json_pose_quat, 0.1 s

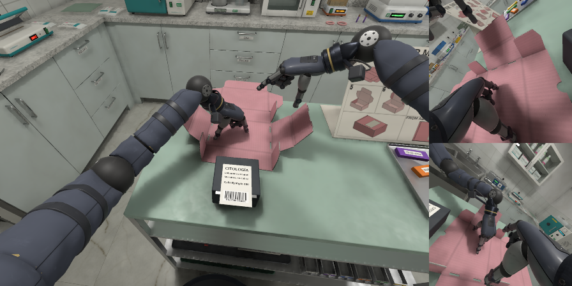R 600 -185 1047, 9 26 -96, 32 91 28, 72, tips 15 -12 123, 15 106 123, 6 44 74, -10 40 66, -21 39 60. L 605 -62 882, 1 -1 -100, -29 96 -1, 72, tips 15 14 122, 15 -104 124, 6 -44 73, -10 -41 64, -22 -39 58. Base. Head 0 49. Camera 124 0 1379, 66 0 -75, 0 -100 0
{"right": {"position": [0.600, -0.185, 1.047], "rotation": [0.025, 0.167, 0.976, 0.140], "gripper": 0.072, "thumb": [0.015, -0.012, 0.123], "index": [0.015, 0.106, 0.123], "middle": [0.006, 0.044, 0.074], "ring": [-0.010, 0.040, 0.066], "little": [-0.021, 0.039, 0.060]}, "left": {"position": [0.605, -0.062, 0.882], "rotation": [0.005, -0.145, 0.989, -0.003], "gripper": 0.072, "thumb": [0.015, 0.014, 0.122], "index": [0.015, -0.104, 0.124], "middle": [0.006, -0.044, 0.073], "ring": [-0.010, -0.041, 0.064], "little": [-0.022, -0.039, 0.058]}, "base": [0.000, 0.000, 0.000], "head": [0.002, 0.854]}

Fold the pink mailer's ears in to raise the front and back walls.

{"right": {"position": [0.597, -0.185, 1.044], "rotation": [0.025, 0.167, 0.977, 0.133], "gripper": 0.067, "thumb": [0.015, -0.005, 0.123], "index": [0.015, 0.099, 0.124], "middle": [0.006, 0.044, 0.073], "little": [-0.021, 0.039, 0.059]}, "left": {"position": [0.606, -0.060, 0.867], "rotation": [0.000, -0.146, 0.989, 0.000], "gripper": 0.057, "thumb": [0.015, 0.010, 0.124], "index": [0.015, -0.102, 0.125], "middle": [0.006, -0.044, 0.072], "little": [-0.021, -0.039, 0.057]}, "head": [0.003, 0.852]}
